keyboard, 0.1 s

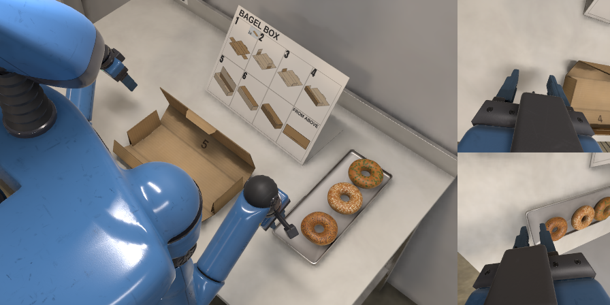R 122 1245 699, 22 95 24, 65 -32 69, 26. L -314 1248 1180, 30 92 23, 72 -6 -69, 60. Base. Camera 1356, 0 81 59, 100 0 0

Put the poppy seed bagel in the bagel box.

R> d13 f2 s3 z27
